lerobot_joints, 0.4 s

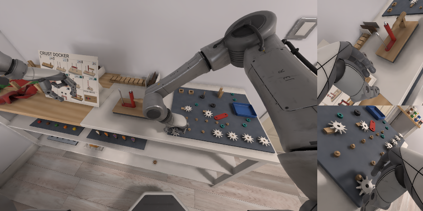R joints 104 27 -110 106 -84 89 -2, 447 -84 27, 0 0 -100, 10 -100 0, 28, tips 15 20 122, 16 81 124, 7 47 81, -11 43 71. L joints 120 107 -130 107 -55 43 145, 511 407 204, 0 0 -100, -78 62 0, 30, tips 15 -28 135, 26 -74 136, 7 -74 135, -11 -44 71. Torso joints 631. Base. Head 0 46. Camera 135 3 531, 70 0 -72, 0 -100 0
{"right_j1.pos": 104.0, "right_j2.pos": 26.7, "right_j3.pos": -110.3, "right_j4.pos": 106.3, "right_j5.pos": -83.8, "right_j6.pos": 89.0, "right_j7.pos": -1.9, "right_grip.pos": 27, "right_thumb_x.pos": 14.6, "right_thumb_y.pos": 19.7, "right_thumb_z.pos": 122.0, "right_index_x.pos": 16.4, "right_index_y.pos": 81.4, "right_index_z.pos": 123.7, "right_middle_x.pos": 7.0, "right_middle_y.pos": 47.3, "right_middle_z.pos": 80.6, "right_ring_x.pos": -10.8, "right_ring_y.pos": 43.1, "right_ring_z.pos": 71.2, "left_j1.pos": 119.9, "left_j2.pos": 106.8, "left_j3.pos": -129.5, "left_j4.pos": 107.4, "left_j5.pos": -54.8, "left_j6.pos": 43.1, "left_j7.pos": 144.7, "left_grip.pos": 29, "left_thumb_x.pos": 14.7, "left_thumb_y.pos": -27.6, "left_thumb_z.pos": 134.7, "left_index_x.pos": 25.5, "left_index_y.pos": -73.7, "left_index_z.pos": 135.9, "left_middle_x.pos": 6.7, "left_middle_y.pos": -73.5, "left_middle_z.pos": 135.4, "left_ring_x.pos": -10.9, "left_ring_y.pos": -43.7, "left_ring_z.pos": 71.0, "t1.pos": 631.1, "forward.pos": 0.0, "left.pos": 0.0, "turn_left.pos": 0.0, "pan.pos": 0.1, "tilt.pos": 45.7}

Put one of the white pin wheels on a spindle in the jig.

{"right_j1.pos": 103.1, "right_j2.pos": 26.2, "right_j3.pos": -110.9, "right_j4.pos": 105.8, "right_j5.pos": -84.6, "right_j6.pos": 88.5, "right_j7.pos": -1.7, "right_grip.pos": 27, "right_thumb_x.pos": 14.8, "right_thumb_y.pos": 19.6, "right_thumb_z.pos": 122.0, "right_index_x.pos": 16.3, "right_index_y.pos": 81.4, "right_index_z.pos": 123.6, "right_middle_x.pos": 7.0, "right_middle_y.pos": 47.3, "right_middle_z.pos": 80.7, "right_ring_x.pos": -10.8, "right_ring_y.pos": 43.1, "right_ring_z.pos": 71.3, "left_j1.pos": 119.9, "left_j2.pos": 106.8, "left_j3.pos": -129.5, "left_j4.pos": 107.4, "left_j5.pos": -54.8, "left_j6.pos": 43.1, "left_j7.pos": 144.7, "left_grip.pos": 29, "left_thumb_x.pos": 14.9, "left_thumb_y.pos": -27.6, "left_thumb_z.pos": 134.7, "left_index_x.pos": 25.5, "left_index_y.pos": -73.7, "left_index_z.pos": 135.8, "left_middle_x.pos": 6.6, "left_middle_y.pos": -73.6, "left_middle_z.pos": 135.3, "left_ring_x.pos": -10.9, "left_ring_y.pos": -43.8, "left_ring_z.pos": 71.0, "t1.pos": 631.1, "forward.pos": 0.1, "left.pos": 0.2, "turn_left.pos": 0.0, "pan.pos": 0.2, "tilt.pos": 45.6}
